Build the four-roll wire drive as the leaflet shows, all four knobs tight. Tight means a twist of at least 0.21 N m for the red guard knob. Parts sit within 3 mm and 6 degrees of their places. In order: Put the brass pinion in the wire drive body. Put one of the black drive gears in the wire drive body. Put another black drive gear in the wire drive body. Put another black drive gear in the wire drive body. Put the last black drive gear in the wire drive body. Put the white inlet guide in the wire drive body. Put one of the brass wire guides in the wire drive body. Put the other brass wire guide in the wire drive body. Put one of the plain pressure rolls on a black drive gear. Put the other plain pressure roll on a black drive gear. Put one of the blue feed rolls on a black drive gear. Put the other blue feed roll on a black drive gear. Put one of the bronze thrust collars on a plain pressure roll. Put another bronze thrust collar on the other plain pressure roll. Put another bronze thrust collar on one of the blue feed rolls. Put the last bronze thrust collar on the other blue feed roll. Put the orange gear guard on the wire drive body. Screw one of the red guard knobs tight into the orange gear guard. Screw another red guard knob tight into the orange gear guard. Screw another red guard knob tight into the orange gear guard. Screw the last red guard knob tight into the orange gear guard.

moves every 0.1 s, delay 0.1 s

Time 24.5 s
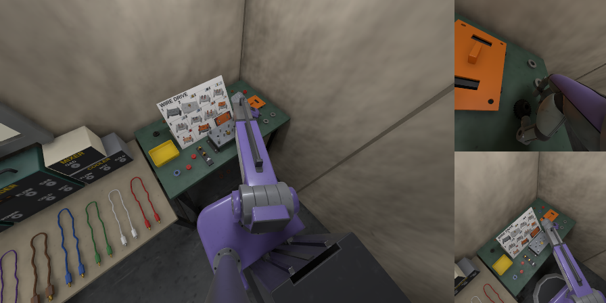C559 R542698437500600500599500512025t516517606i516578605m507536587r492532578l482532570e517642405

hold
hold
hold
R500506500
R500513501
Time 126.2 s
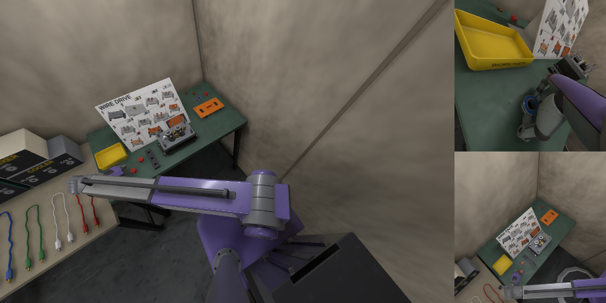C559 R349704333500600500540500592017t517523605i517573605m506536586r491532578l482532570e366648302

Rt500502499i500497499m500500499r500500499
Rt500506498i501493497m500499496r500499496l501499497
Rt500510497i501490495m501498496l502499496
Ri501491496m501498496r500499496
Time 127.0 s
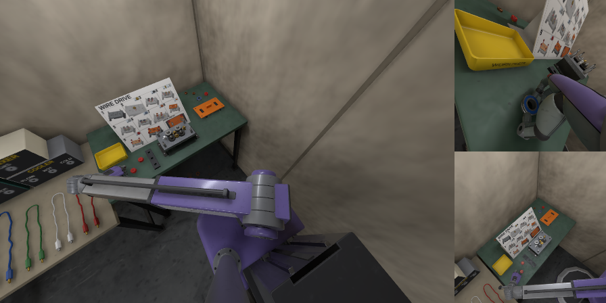C559 R349704333500600500540500592014t518523605i518572605m507533579r492530572l484530563e366647302

R518473513500497501500m500499496r500499496l501500497
R532471524500494500500m500499496r500499496
R544471534500492500500m500499496r500499496l500501499
R550472539500491500500
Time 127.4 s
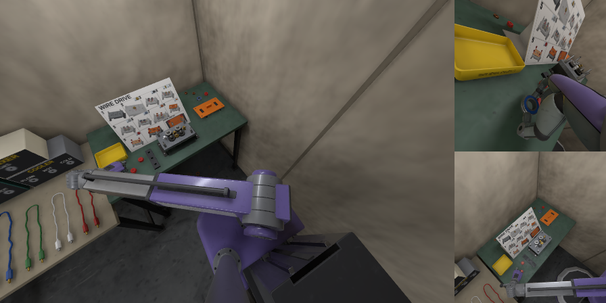C559 R357694339500600500535500594013t517524605i517572605m507532574r492529568l484530559e378638309

R553473541500491500500m500500497r500500496l500501499
R554474541501490500500
R553474541501490500500
R553474541501491500500
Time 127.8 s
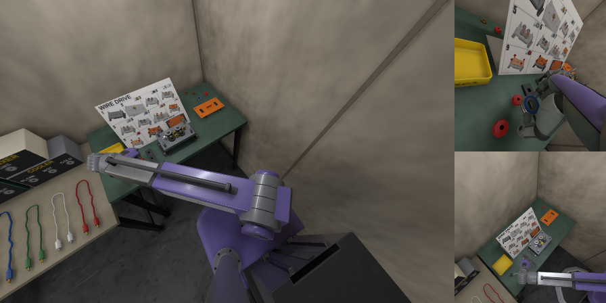C559 R379682357499600500520500598013t517524605i517572605m507532571r492528566l483531557e402629321

R552474541500491500500m500501499r500500497
R553475541500491500500
R554478541501490500500
R555483541501490500500
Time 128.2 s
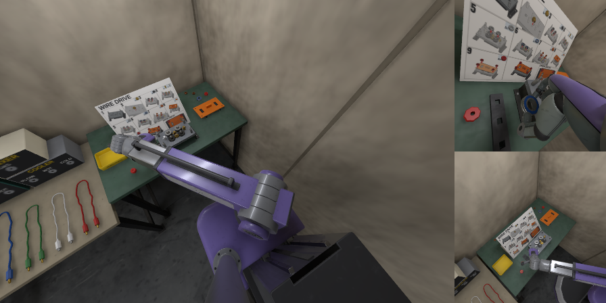C559 R399673373499600499507501600014t517524605i517572605m507533570r492528564l483531557e424621334

R555493542501490500500
R555504542501491500500
R551510539501491500500
R545510535501492500500
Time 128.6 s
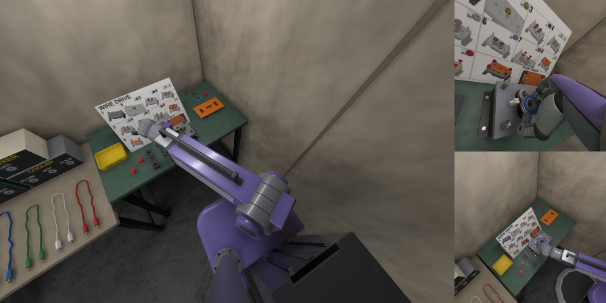C559 R420673389499600500494500600014t517524605i517572605m507533570r492528564l483531557e445621346

R533510526500495500500
R522510516500497500500
R511507507
hold
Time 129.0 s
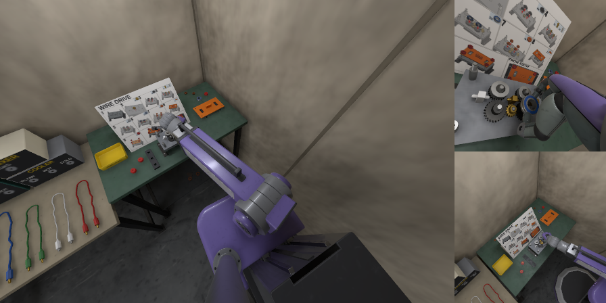C559 R429677396499600499488501599014t517524605i517572605m507533570r492528564l483531557e454624352

R501500500501500500500
R501499500
R501499500
R501499500
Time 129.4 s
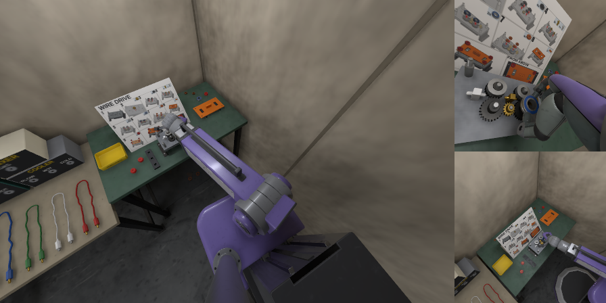C559 R429678397499600500488500599014t517524605i517572605m507533570r492528564l483531557e455625352

R501501500500500499500
R502503500
R502504500
R501505500
